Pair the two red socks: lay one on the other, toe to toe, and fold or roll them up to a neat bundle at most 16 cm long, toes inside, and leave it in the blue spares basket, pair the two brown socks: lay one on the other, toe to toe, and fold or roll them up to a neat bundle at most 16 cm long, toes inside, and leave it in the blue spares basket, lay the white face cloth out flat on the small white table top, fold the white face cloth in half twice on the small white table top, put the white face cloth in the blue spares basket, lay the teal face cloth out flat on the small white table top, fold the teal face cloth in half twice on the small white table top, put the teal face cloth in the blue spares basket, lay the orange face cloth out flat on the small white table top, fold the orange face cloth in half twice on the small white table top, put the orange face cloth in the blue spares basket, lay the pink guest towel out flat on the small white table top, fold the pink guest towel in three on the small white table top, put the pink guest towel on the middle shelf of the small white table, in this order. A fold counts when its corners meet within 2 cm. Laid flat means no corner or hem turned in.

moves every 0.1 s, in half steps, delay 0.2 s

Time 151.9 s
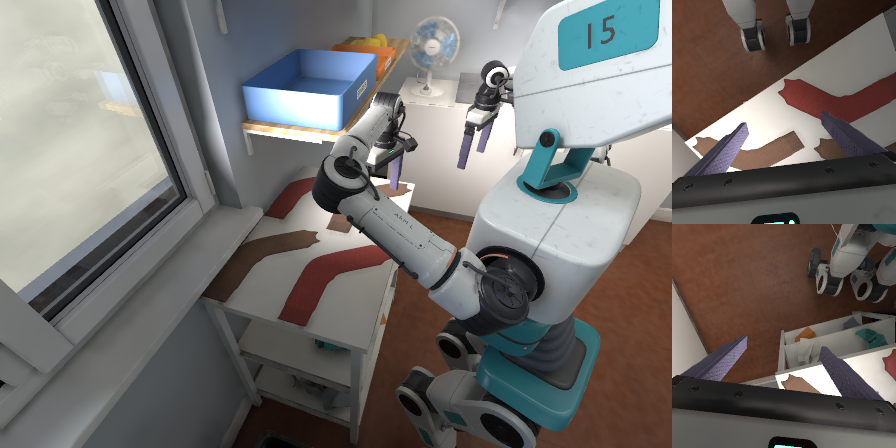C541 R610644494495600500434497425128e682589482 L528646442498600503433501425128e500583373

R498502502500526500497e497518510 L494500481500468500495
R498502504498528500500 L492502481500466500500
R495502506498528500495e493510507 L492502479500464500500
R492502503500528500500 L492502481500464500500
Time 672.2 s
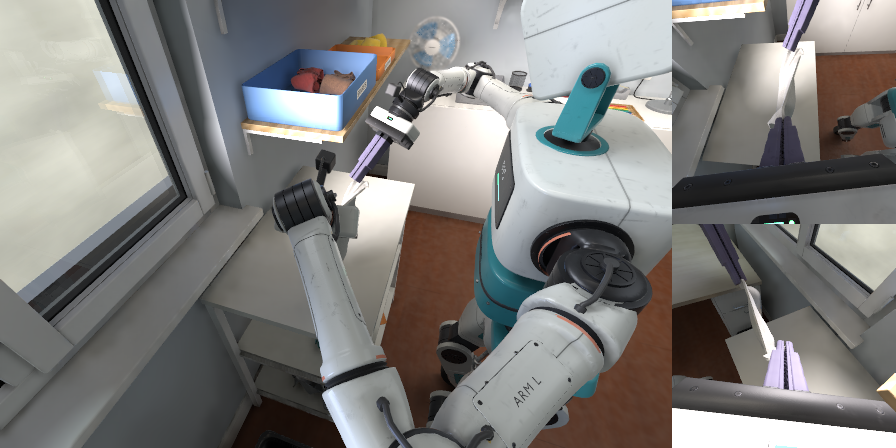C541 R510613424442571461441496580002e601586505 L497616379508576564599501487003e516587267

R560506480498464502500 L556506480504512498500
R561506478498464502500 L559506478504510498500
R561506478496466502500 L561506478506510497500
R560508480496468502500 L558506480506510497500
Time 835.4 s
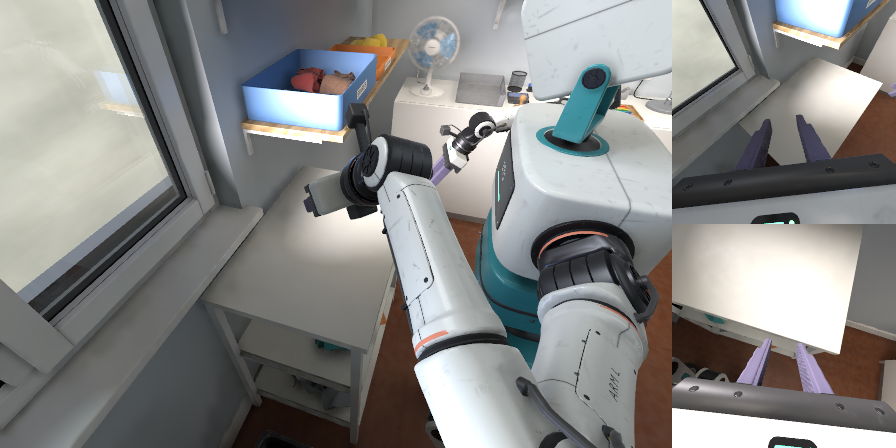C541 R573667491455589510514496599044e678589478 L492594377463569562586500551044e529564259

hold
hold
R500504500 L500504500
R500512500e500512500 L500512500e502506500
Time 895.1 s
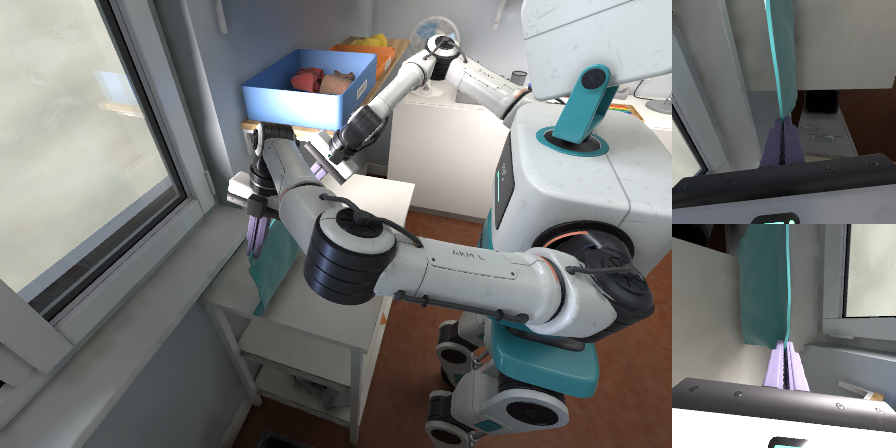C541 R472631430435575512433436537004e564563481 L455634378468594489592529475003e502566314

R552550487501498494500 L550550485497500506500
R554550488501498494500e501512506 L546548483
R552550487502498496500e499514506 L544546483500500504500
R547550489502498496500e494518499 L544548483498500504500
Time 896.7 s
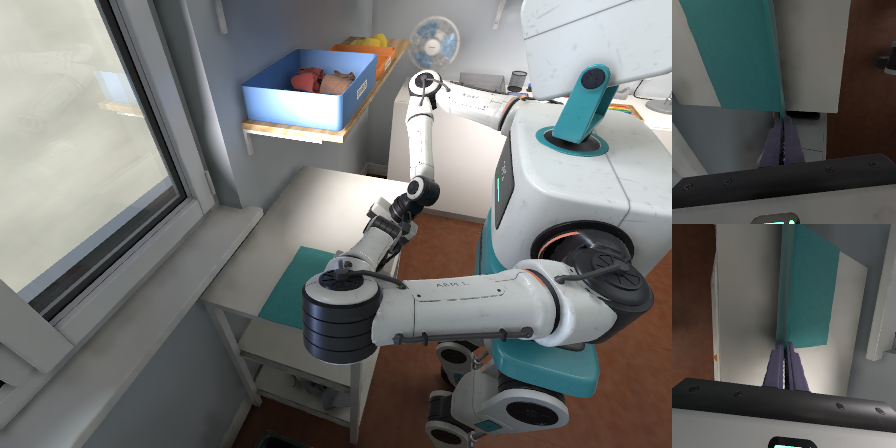C541 R516676417446583511423445532004e559586480 L499678364460591487590536474003e500583307

R541538488501500494500 L540540486
R529526489 L529530489
R517514494 L515516494
hold
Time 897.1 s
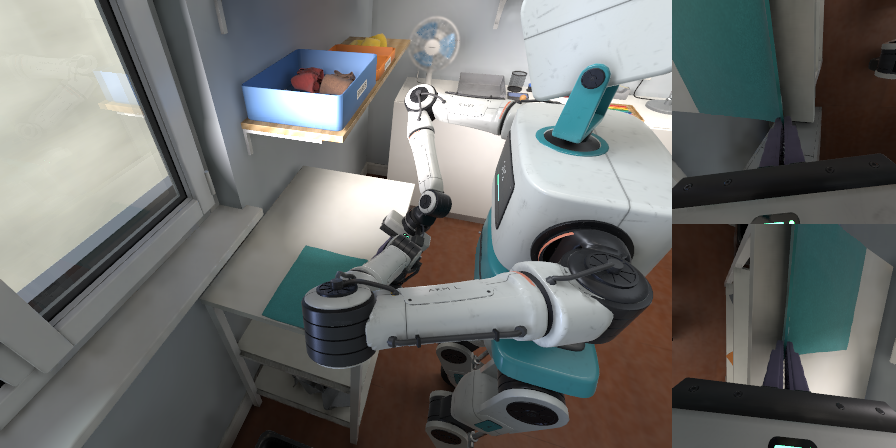C541 R525684414449585510420448532004e558592479 L507686361460591487590536474003e500588308

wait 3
R500500500
R500502500500500500514 L498500500500500500514
R500504500500500500510 L498502498500500500511
R500504502500500498522 L498504498500500502523
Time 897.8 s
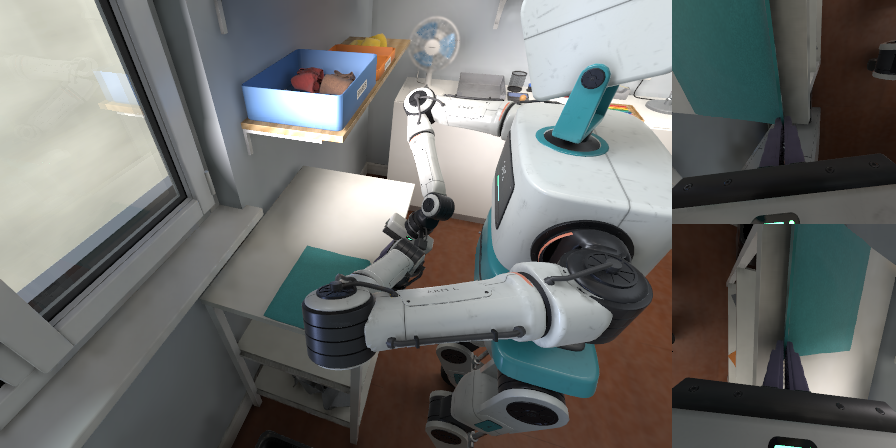C541 R526685414449585510420448532004e557594478 L508687360460591487590535474003e500590309

L500504498
R498500500 L500502500
L500502500
hold
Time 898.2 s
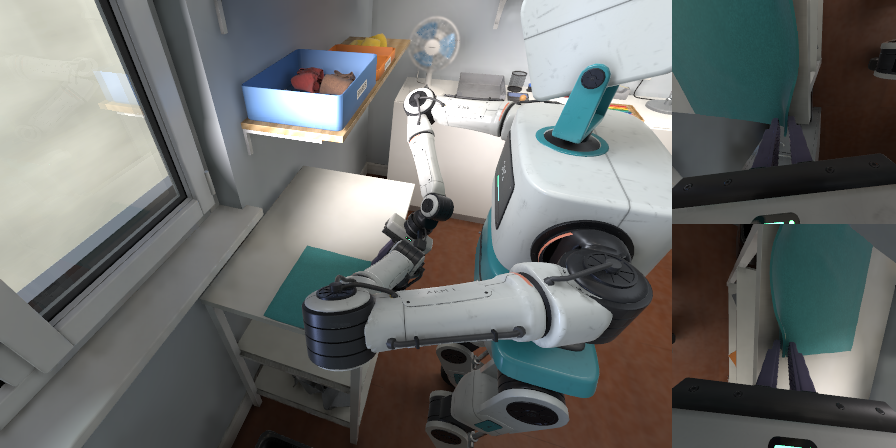C541 R526685414449586510420449532024e557594478 L508688360460591487590536474021e500590308

hold
hold
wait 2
R517498496500500500505 L515496494500500498505
R533492495500500500509e498500498 L530490487500498498508
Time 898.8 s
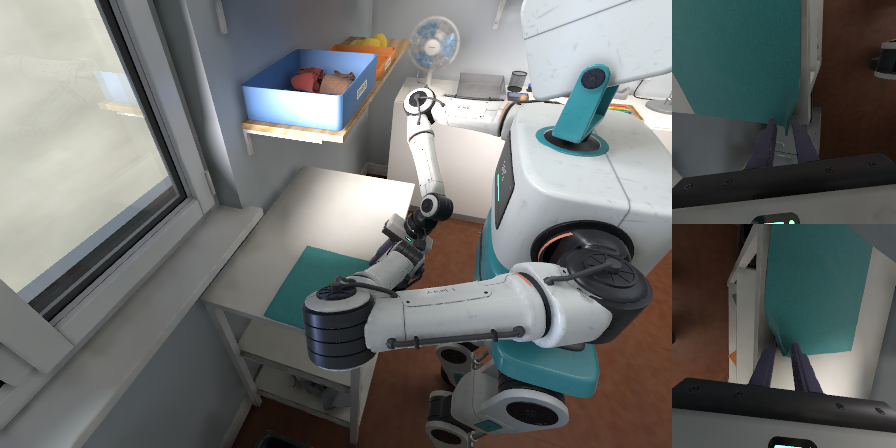C541 R526685414449586510420449532026e557594478 L508688360460591487590536474026e500591308

R538476504498502500500e507488511 L527474473504496496500
R533462516494508497510e519476526 L516462463511494493509
R522454520490518497500 L509456471517488492500
R512452521488524497500 L503454486519480492500
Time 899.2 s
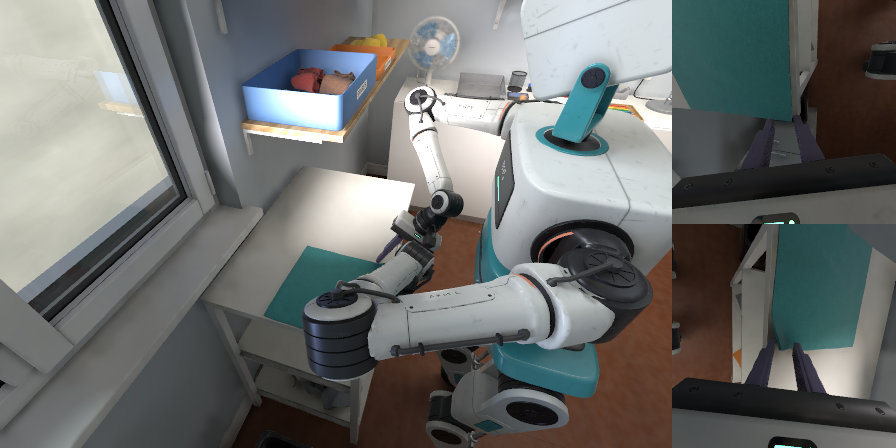C541 R532682414450586510420450533036e558593479 L512684356462592488591535477036e500589305

R496454516486526497500 L492456501519476496500
R481456510486528497504 L481458512518472498504
R471460511486530497500 L472462519518470500500e510482481
R464462514488530499500e511474509 L465466524518470500500e507482489
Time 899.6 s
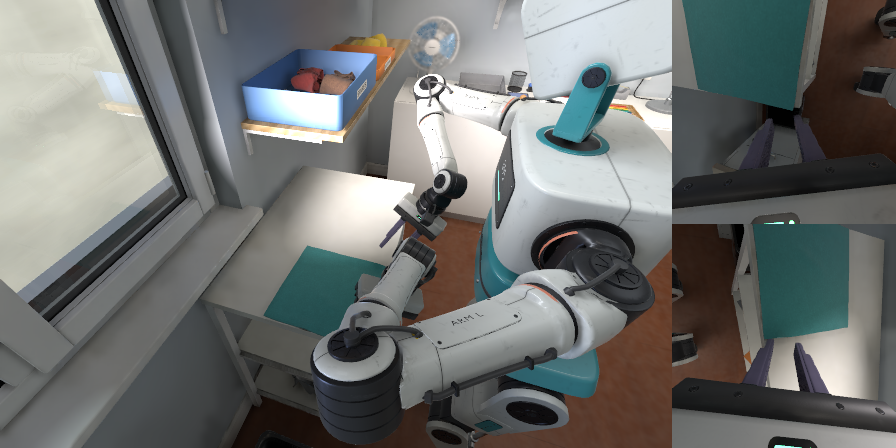C541 R533671418454588510427456552040e564588486 L512674354467594497594532496040e504584289

R458466518488532499500 L459468526518472500500
R456470519488532499500 L455470525518472500500
R456476519488532501500 L452476519516470498500
R454480517490530501505 L454480513514470498505
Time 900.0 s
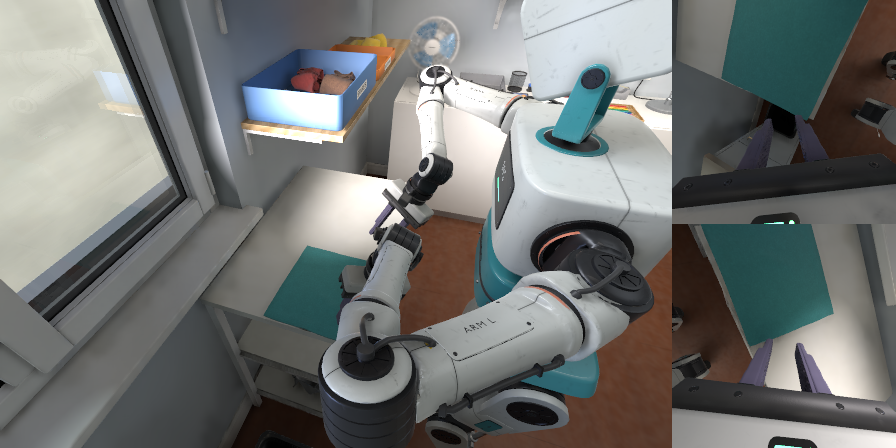C541 R524663422458590512441463572040e567582489 L504666359468595503593531521040e506580285

R456486517490530501500 L457484509514470498500
R458488516488530501500 L457488509514468500500
R462492514488530503500 L461492512514468500500
R465496510490528503505e493500493 L464494514514470498496
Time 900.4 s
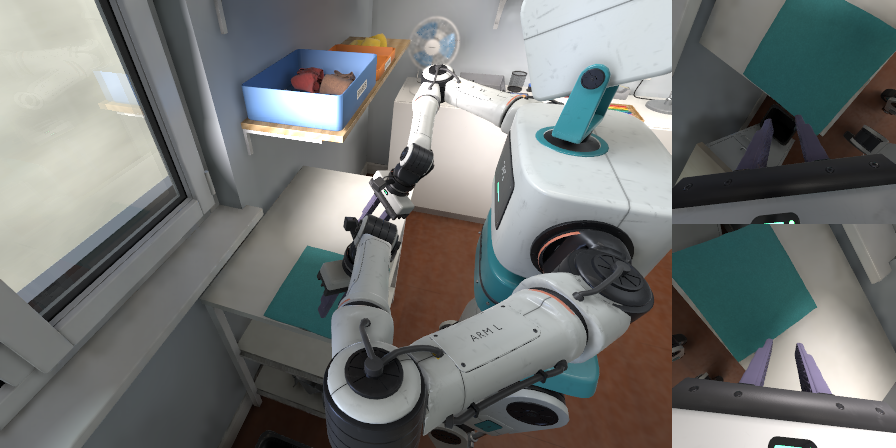C541 R514659426461591514460470587040e568582489 L494662363469595506585525546040e507580282

R463498506490530503497 L466496514514470498500
R463498504488530503500 L468498517514470500500e495500510
R463500504488530503500 L470500519514470500500
R461498504488532503500 L470498521514472500500
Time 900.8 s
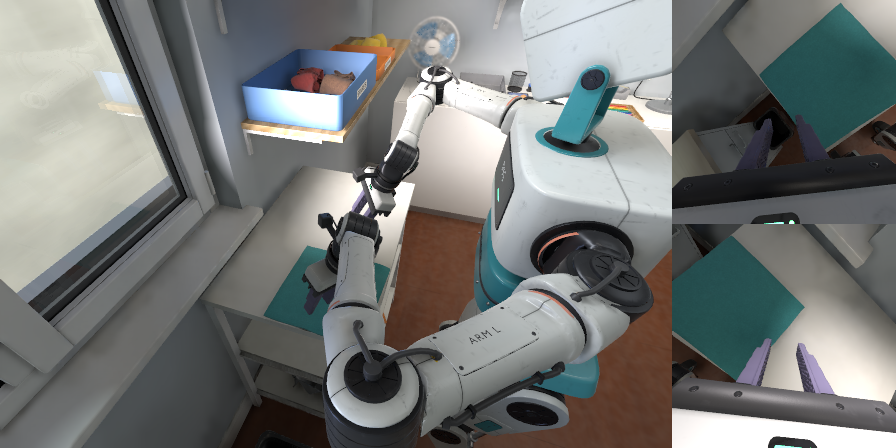C541 R505658429463592514485479596042e566583488 L484660367469595509570516570042e506581283

R462498500488532503500 L469498523514472500500
R460496500488532503500 L471498525512472501500
R460496500487532505500 L471498525512472501500
R464498498487530505500 L473498525514474500500
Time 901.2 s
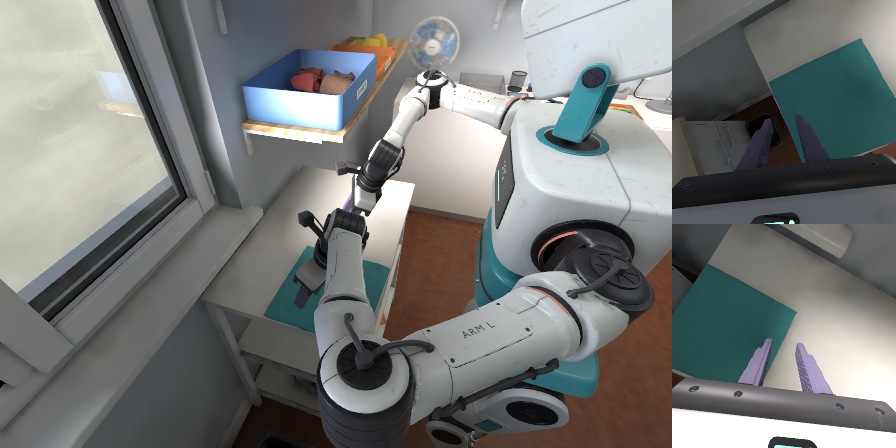C541 R498657430465592515506487599042e564584486 L478660371468594512555509583042e505583286

R472500499492524503500 L478498518512478499500
R482500500494518503500 L485500512508484501500
R492500501 L491500505504492500500
L498500502
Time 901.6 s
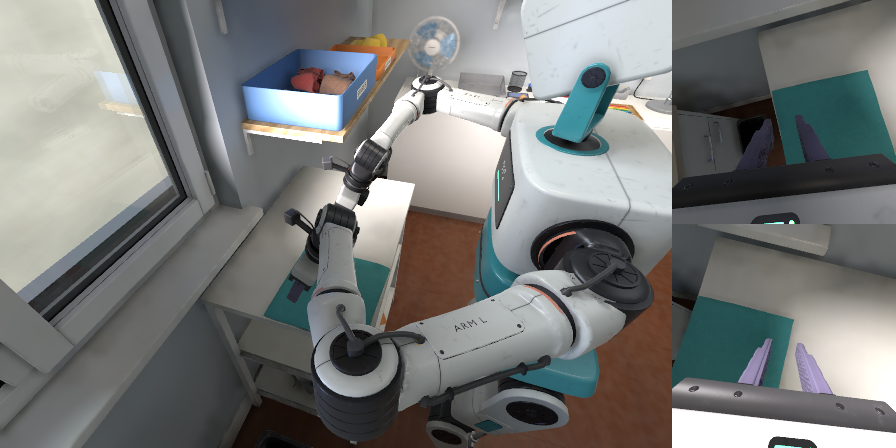C541 R491657430465593515527495596042e561586482 L473660376466593513539501592042e504584290

R498498500500500500500
hold
hold
R487510505 L481508508500502500500
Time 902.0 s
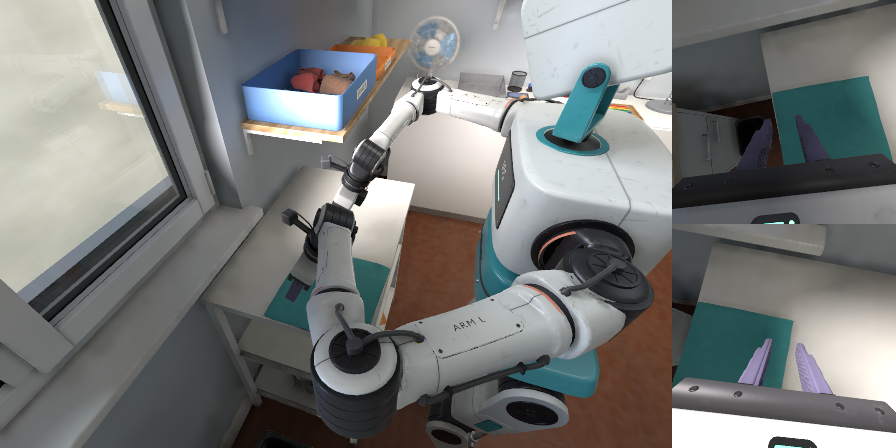C541 R490657431465593514529496595042e560587482 L472660376466593514537500593042e504585290

R471522509500502500500 L462518516
R458536514500504500500 L449534523500504500500e489514531
R450544515500504500500e495514491 L443546528e488518539
R448554515500504500500e481524474 L443554526500504500500
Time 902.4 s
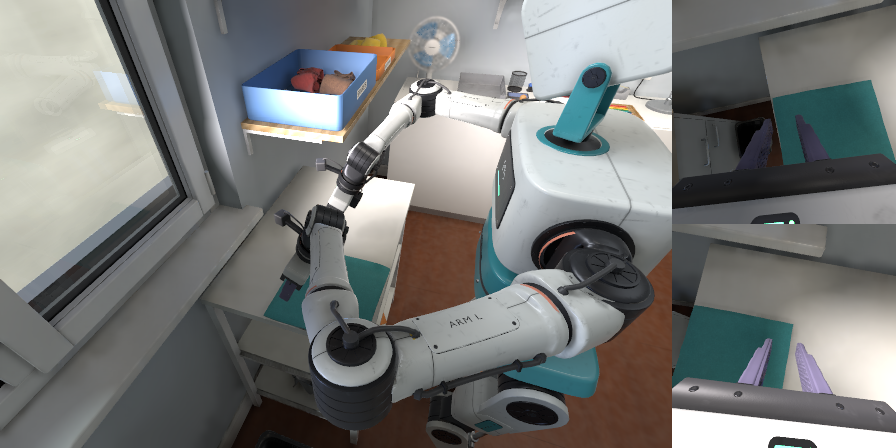C541 R486660432466593515530496595042e559588481 L467663379466593514538500592042e503586292

R450560513 L447560523
R455566507 L456566517
R461566506 L464566514
R475556505 L475556509
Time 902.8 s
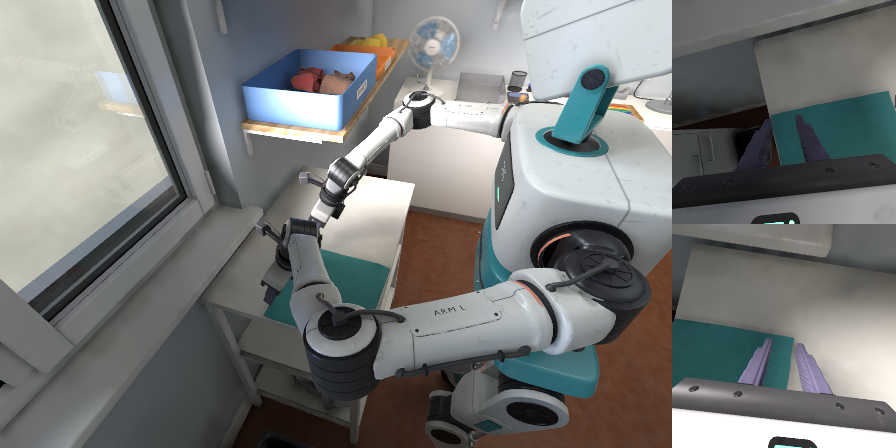C541 R475672435467593516533496594042e555594475 L455675384467593515540500592042e501592301

R485540504 L483540504
R494522501 L494520501
hold
R500500500 L500502500
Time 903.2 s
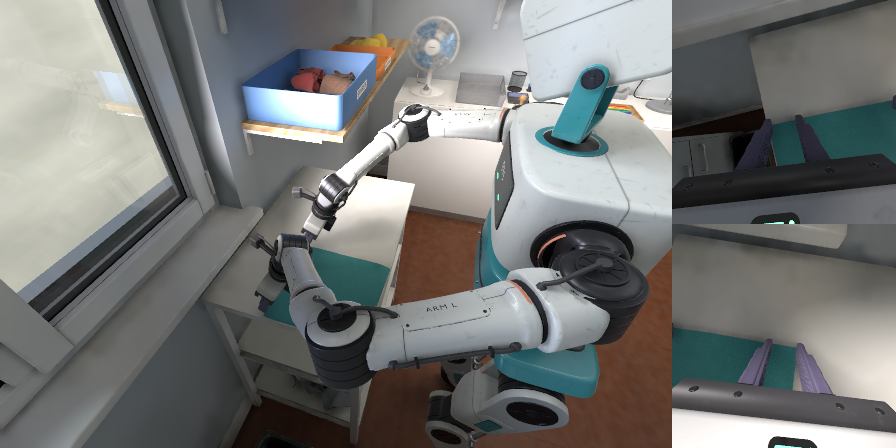C541 R470683436466593516533496594042e553601470 L450686386467593515540500592042e501599307

hold
hold
R502506502 L500504500
R502512502 L498508500
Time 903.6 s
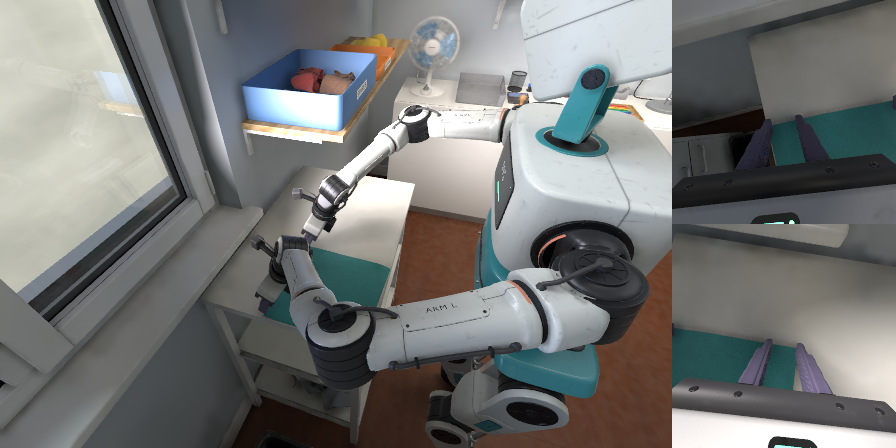C541 R470684436466593516533496594042e553602470 L450686386466593515540500592042e501599307

R502514502 L498512500
R502512502 L500512500
R502508502
L500502498
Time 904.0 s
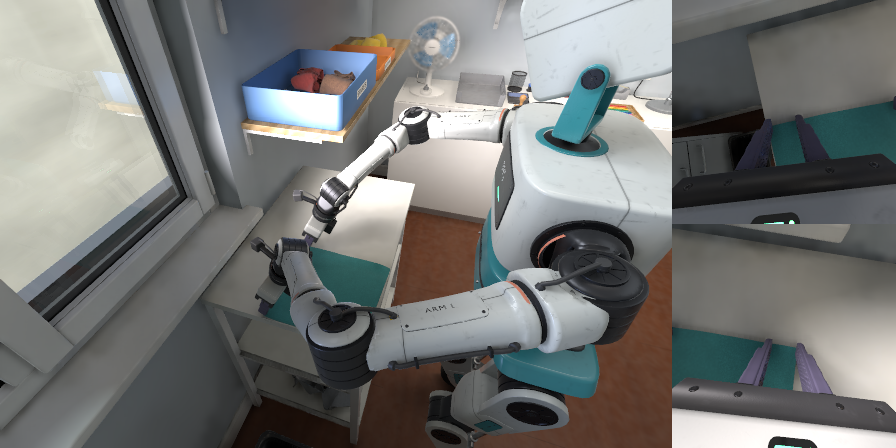C541 R470686437466593516532496594042e553603470 L450688386467593515540500592042e501600308

hold
hold
hold
R500504500 L500504500
R500506500 L500508500
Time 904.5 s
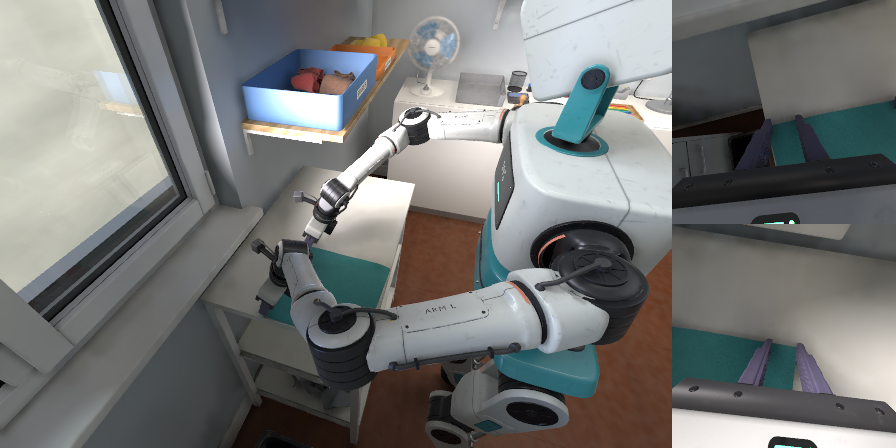C541 R470687437466593516533496594042e553603470 L450689386466593515540500592042e501601308

R500508500 L500510502
R500510500 L500508500
R500512500 L500510500
R500512500500500500494 L500512500500500500494
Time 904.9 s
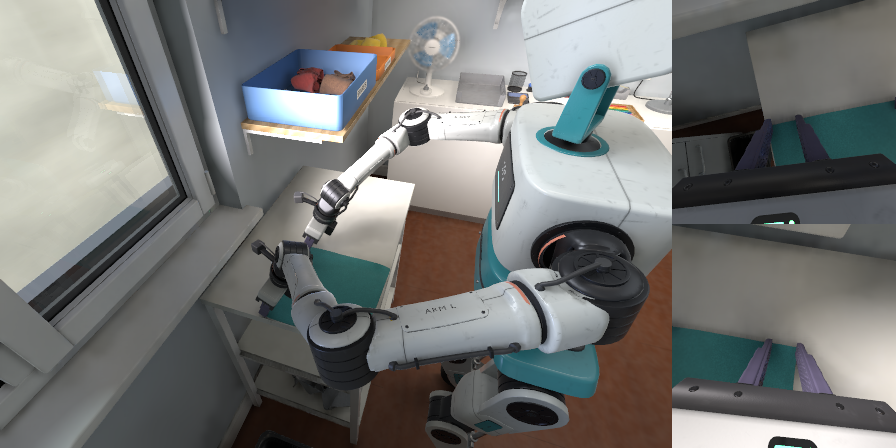C541 R470687437466593516533496594042e553604470 L450690386466593515540500592042e501601308

hold
hold
hold
R502510500500500498493 L500512496498500498494
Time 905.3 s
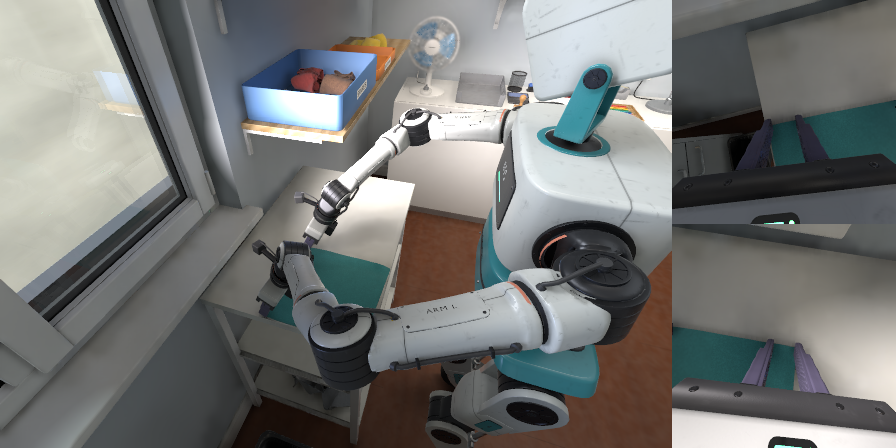C541 R470687437465592515532497595036e553604470 L450690386466593515540500591036e501601308

R500512498 L502512500
R500512498500500498494 L502512500498500500493
R500512496 L504512502
R501512494500500498493 L504512502500500498493
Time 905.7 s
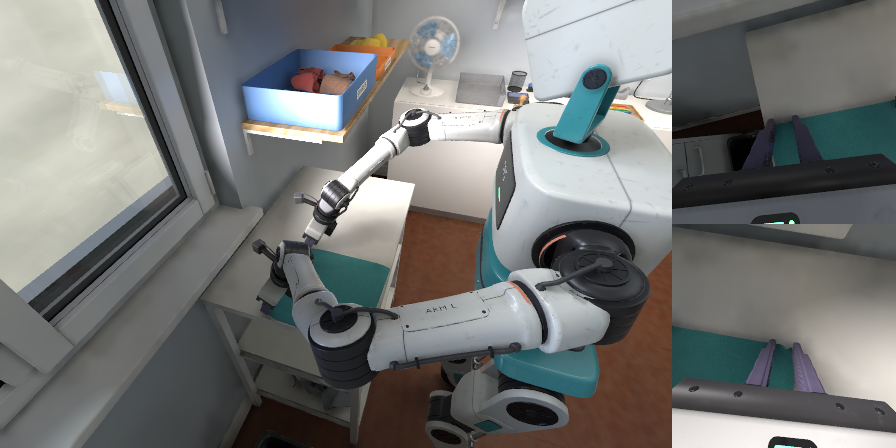C541 R470687436465592515532497595025e553604470 L450690387466593515541500591025e501602308

R499512494 L504512504
R499512494500500498494 L504512504498498498493
R499512492 L503512506
R501512494500500498496 L504512504498500500497
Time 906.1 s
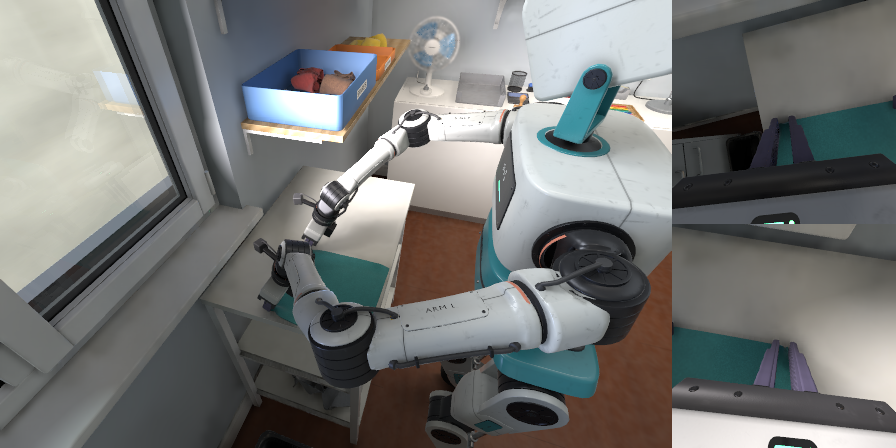C541 R469687435465592515532497595012e553604469 L451690388466593516541499591012e501602309

R499512492 L505512507
R499512494500500498497 L506512505500500498497
R499512492 L505512507
R501512492 L504512502
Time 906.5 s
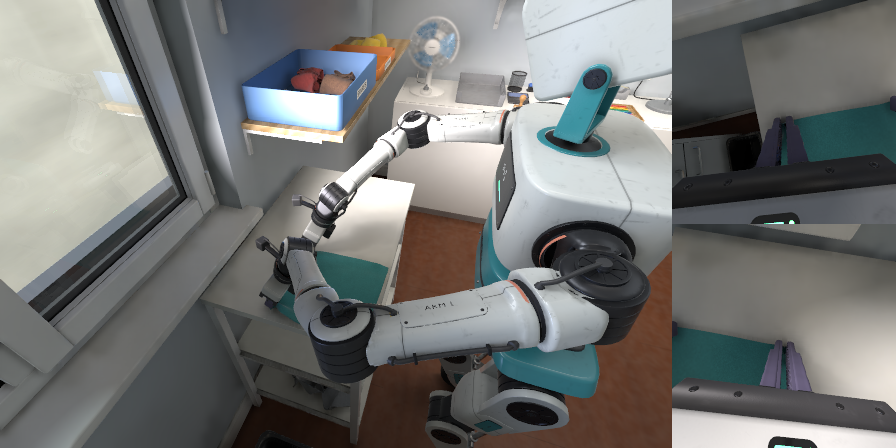C541 R469687434465592516532496595004e552604468 L451690389465592515540500592006e501602310

R501512494 L504512502
R501512494 L506512503
R501512494500500498490 L504512502498500498509
hold
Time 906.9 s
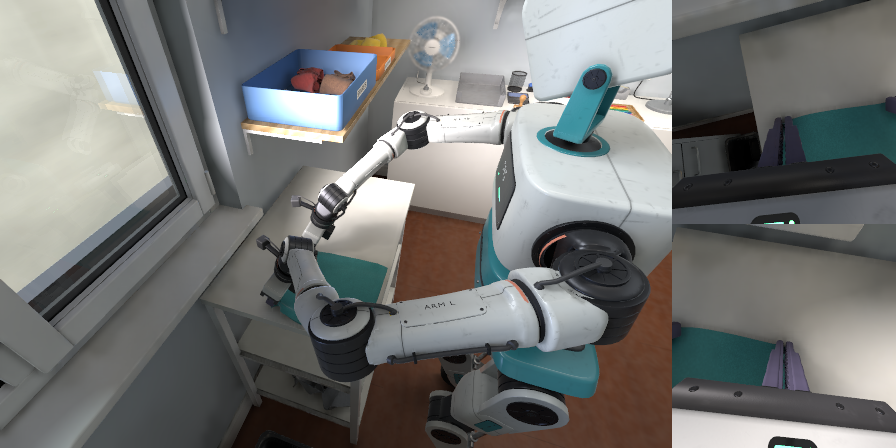C541 R468687433465592516532496594004e551604467 L451690390465592515540500592005e501602311

R502512498498500500514 L504512500
R498502500500500500504 L498502500500500500500
L498502500
hold
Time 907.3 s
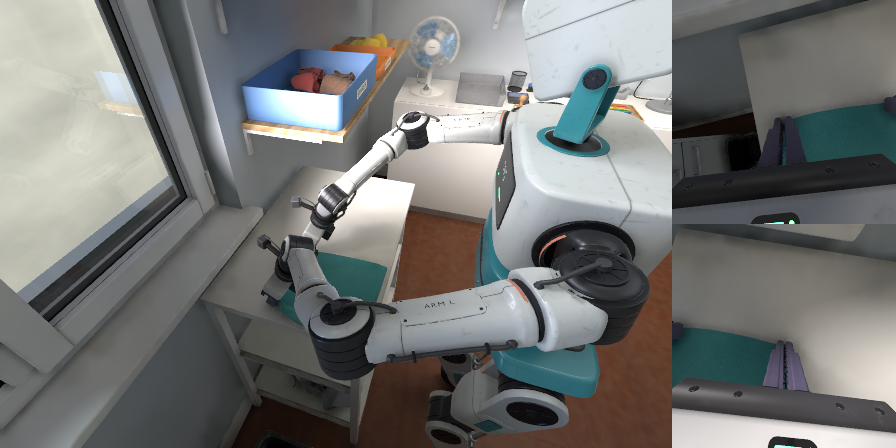C541 R468687432465592516533496594003e551605466 L451690390465592515540500592006e501602311

hold
hold
R500504500500500500497
L500504500500500500490
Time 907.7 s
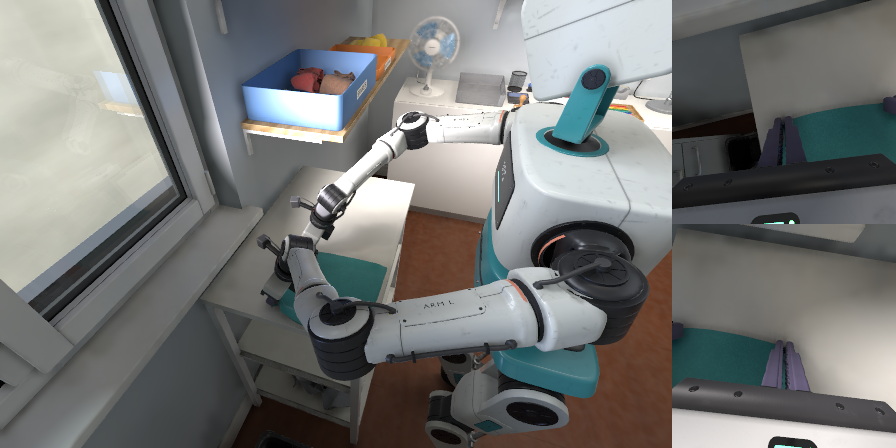C541 R468687432465592516533496594005e551604466 L451690390465592515540500592006e501602311

hold
hold
hold
hold
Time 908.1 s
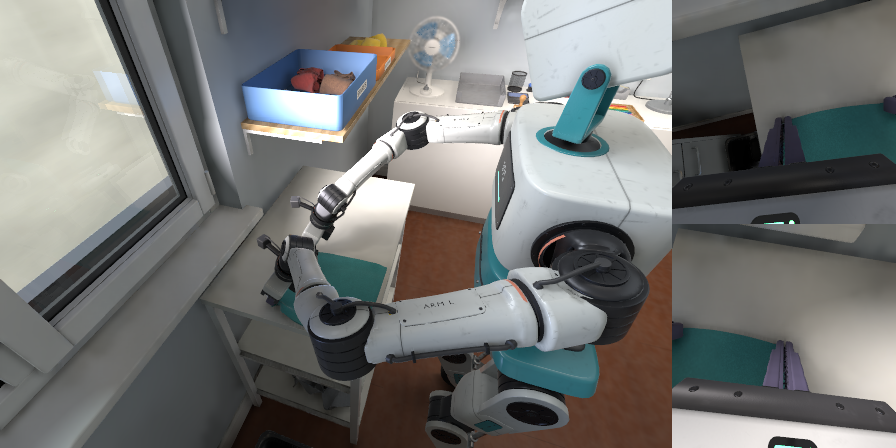C541 R468687432465592516533496594003e551604466 L451690390465592515540500592004e501602311

hold
R504492500 L500492498
R506478499500500502500 L504482496500500502500
R508464497501500506500 L507468495503500506500
R513456495503500508500 L511460493505500509500
R515454494503500510500 L515456494505500509500
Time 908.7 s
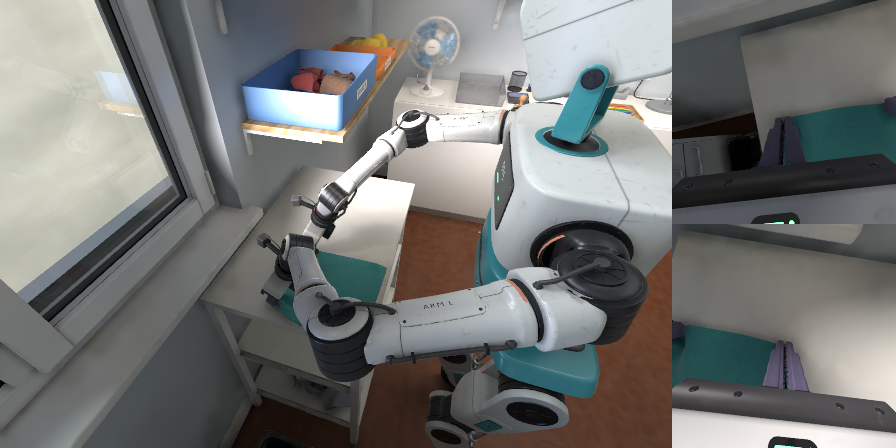C541 R469685432464592516533496594003e551603467 L452688390464592515540501592004e501601310

R517456496503500510500 L517458494503500510500
R519460494503500508500 L519460492503500510500
R519462494503500508500 L521460492503500508500
R523462492503500508500 L525462493503500506500
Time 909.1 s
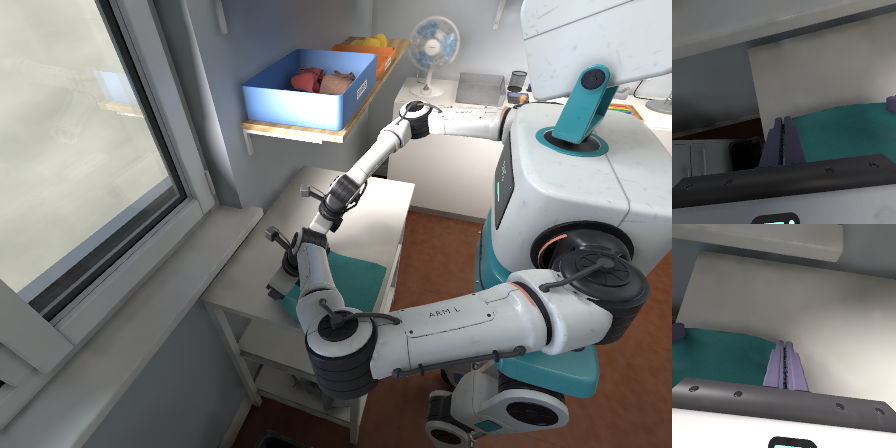C541 R472675431457589518533496594003e554599472 L455679388457589518540500592004e501597303

R527466491503500506500 L527464493503500506500
R529468491503500506500 L527466491503500508500e504486478
R529470491503500508500 L531470489503500508500e505482476
R533478489503500510500 L536480488503500508500
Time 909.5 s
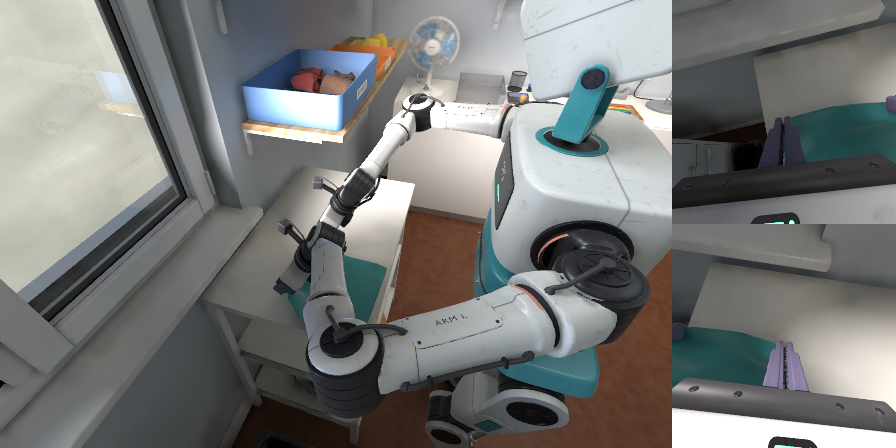C541 R477667429452585520533496594003e555595476 L460670387452585521540500592004e502595297

R536486488503500510500e504496504 L538488486505500509500
R538496484505500511500e498498498 L540498484505500511500
R540500482505500511500 L542502484503500510500
R542504484503502510500 L542504486503500510500
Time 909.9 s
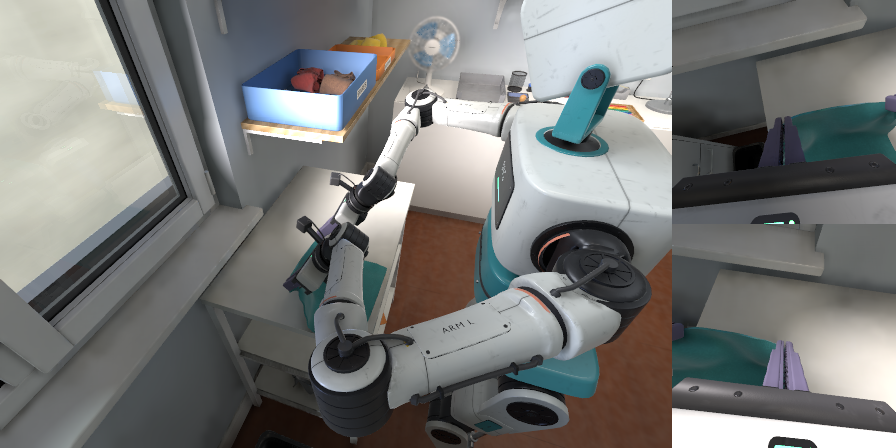C541 R485662427446581522533497594003e557594478 L468665384446581524540500592004e503593292

R541506488503502508500 L539504488505500509500
R540510486505500509500 L538506486505500509500
R538514484505500509500 L538510486503500508500
R534514486503500506500 L536514488503498506500e502514500
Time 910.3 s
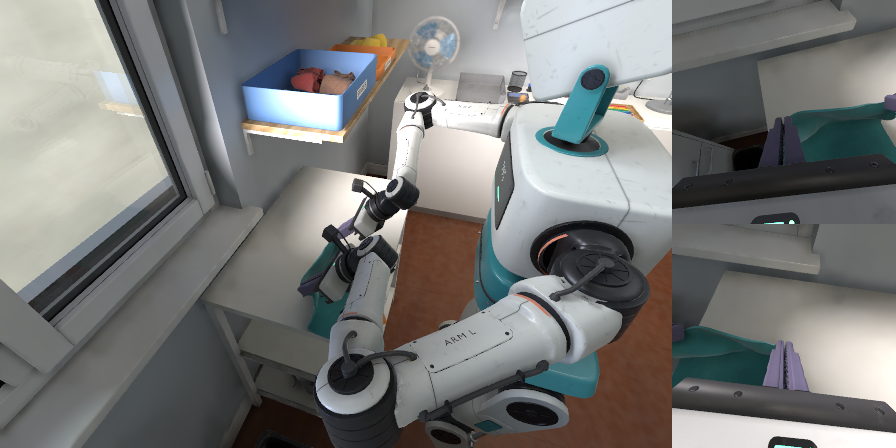C541 R495662423439575525534496594003e557597477 L478665380440575527540500591004e505598287

R532516487501500506500 L535516492503500506500e485466527
R527516491501500506500 L538516502504502504500e466408571
R525514495 L524512499502500502500e468372609
R515508496 L503506486498498502500e485396585
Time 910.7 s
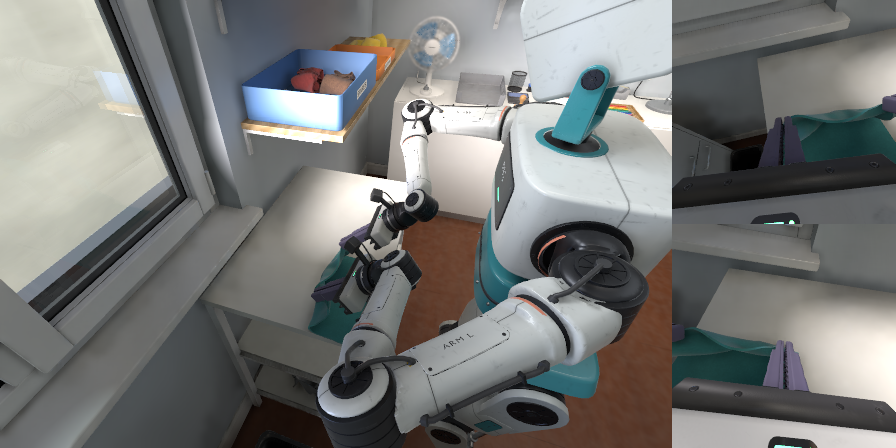C541 R502665420435571526534496594003e556601475 L485668378436571529540499591004e504597289

R506504499500500500500 L496502485e498450536
L499502494498498498500e501490510
L500502498
hold
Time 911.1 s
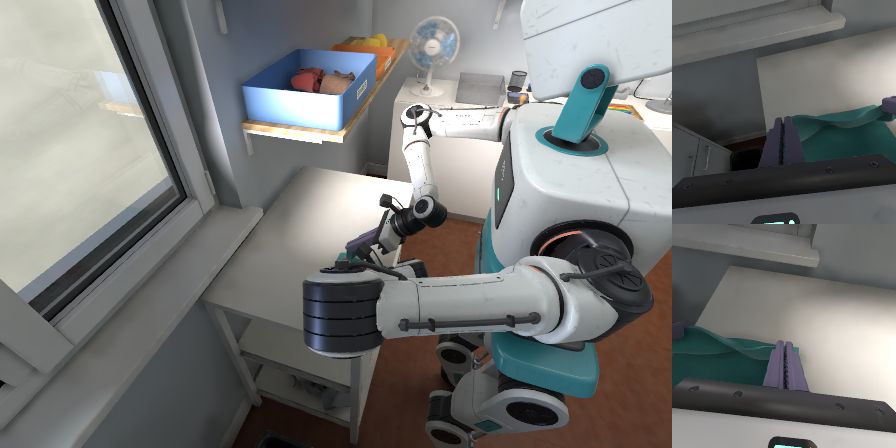C541 R505667419434570527534496594003e556603474 L488669377435570530541499591004e501577305

hold
hold
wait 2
R504506498 L506504499500498500500
R508510497 L511510495498494498500e498524502
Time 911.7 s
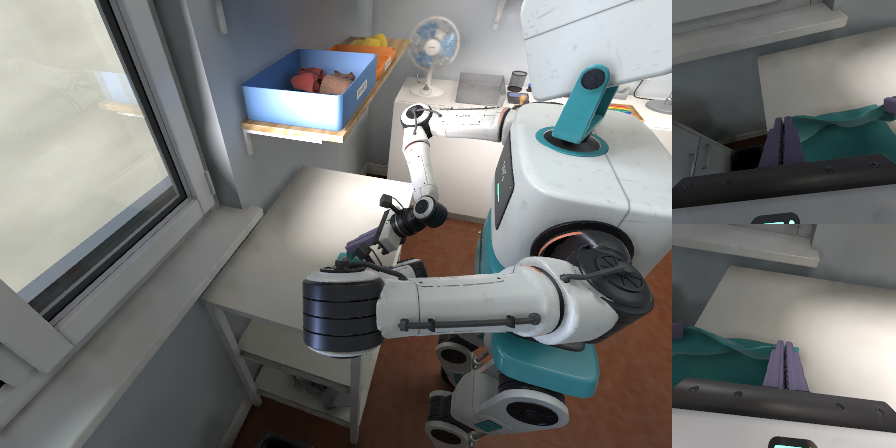C541 R505667419434570527534496594003e556603474 L488669376435570529540499592004e501577305

R515514496e493502489 L515514494498492498500e494532501
R519518494e491500487 L515516494500492498500e496532504
R521520492e490500485 L517518494500492498500e497528508
R521520492e490502483 L517518494498492498500
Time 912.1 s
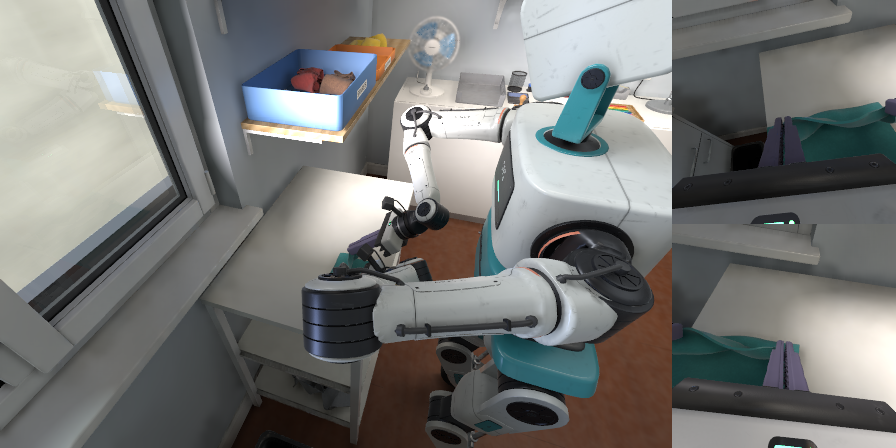C541 R507669418434570527534496594003e555604473 L490671375435571526537500593004e500581305

R519518492e494508485 L517518492498490496500
R517516492e497512490 L517516494498490496500
R513514493e494504485 L513514493498492498500
R510510497e492496485 L508510497
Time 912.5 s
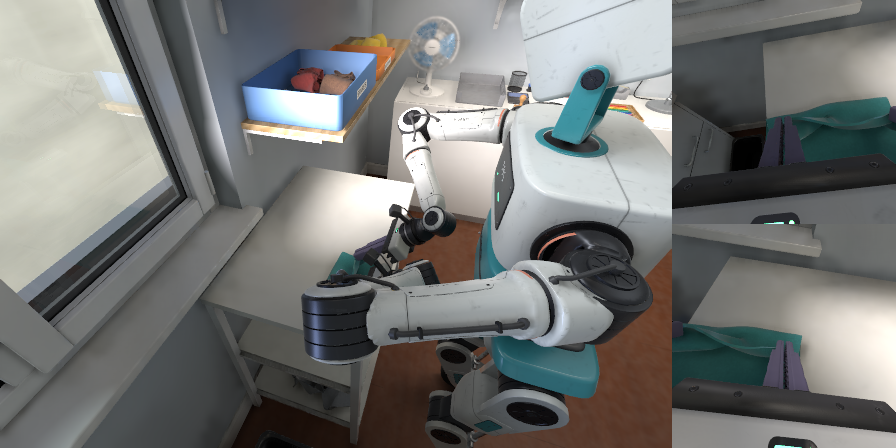C541 R512673416434570527534496594003e553604470 L493675374435573522531500595004e500586308

R504504498 L504506498500498500500
hold
R500500500
hold
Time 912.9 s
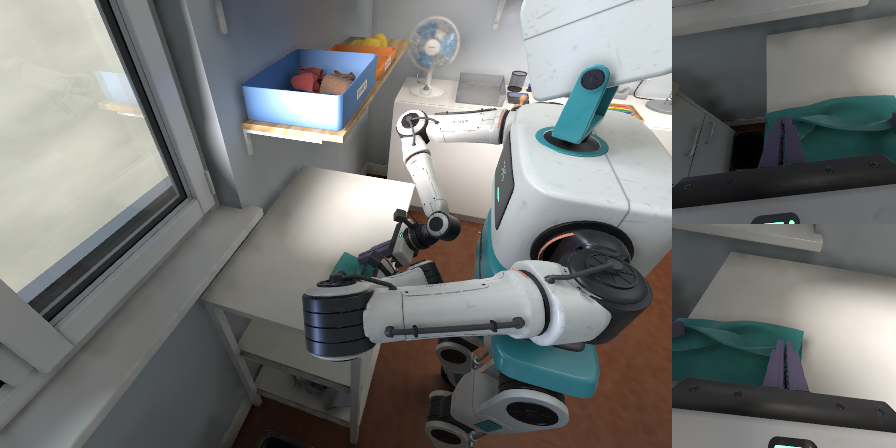C541 R514675415434570527534496594003e552604468 L495678373435573519527500596004e499589310

hold
L496498502
R502500500 L492498503
R506500501 L487498505
R508500501 L487496505
L490496503
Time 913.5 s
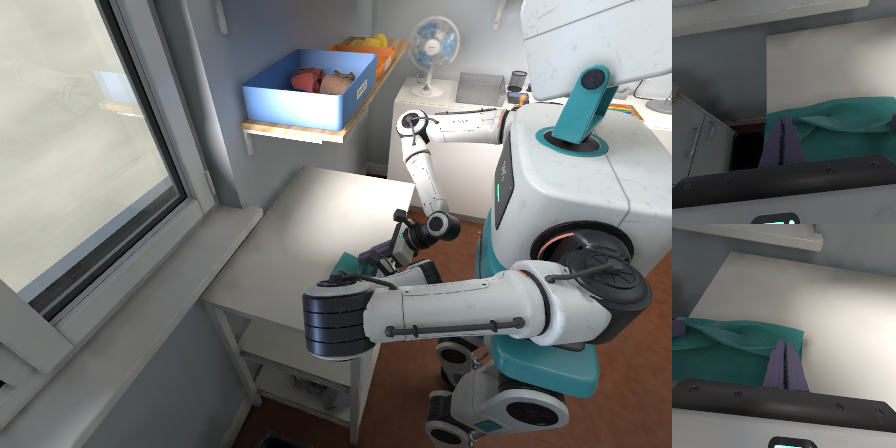C541 R514675415434570527534496594003e552605468 L495677373435573519527500596004e499589310

R504502498 L492498501
hold
L498500500
hold
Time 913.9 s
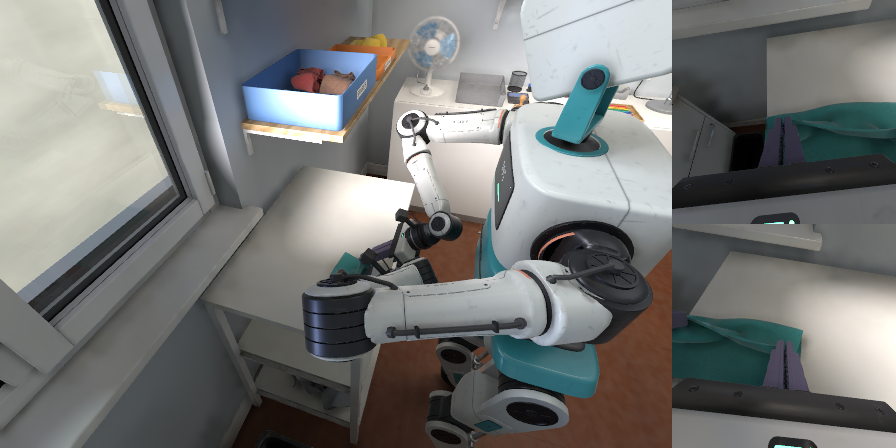C541 R515676415434570527534496594003e552605468 L492677374435573519527500596004e499588309

L500500500500498500500
L500500500
hold
hold
L496500502
